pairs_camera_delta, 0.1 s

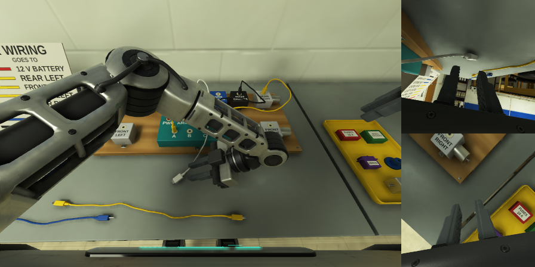R 395 -50 349, -26 44 86, 55 -67 50, 21. L -21 107 419, -82 35 45, 2 80 -60, 26. Base. Head 0 53. Camera 452, 0 -60 -80

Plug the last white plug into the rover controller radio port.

R: position x=+0 y=+0 z=+0 | L: position x=+3 y=-1 z=-2 rotation rx=+0.1 ry=+0.1 rz=-0.1 | base forward=+0 left=+0 turn_left=+0.0 | head pan=+0.0 tilt=-0.1
